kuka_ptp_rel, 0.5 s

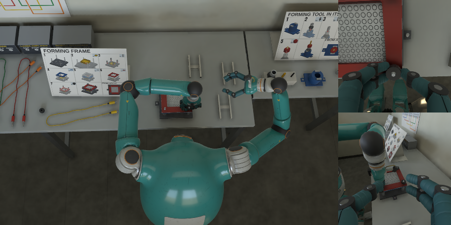R joints 48 60 25 118 -63 91 -109, 399 -217 321, 23 86 -45, 97 -24 4, 40, tips 0 -29 146, 12 28 146, -12 28 146. L joints 106 27 -67 103 -88 96 4, 368 -63 102, -2 1 -100, -8 -100 0, 18, tips 0 18 145, 12 -17 146, -12 -17 146. Torso joints 442. Base. Camera -236 134 1784, 32 -5 -94, -4 -100 4

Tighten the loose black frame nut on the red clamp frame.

R: GRIP(40.3)
L: PTP_REL {A1 -0.39, A2 -0.38, A3 0.47, A4 0.22, A5 -0.38, A6 1.00, A7 -64.03}
L: GRIP(2.9)
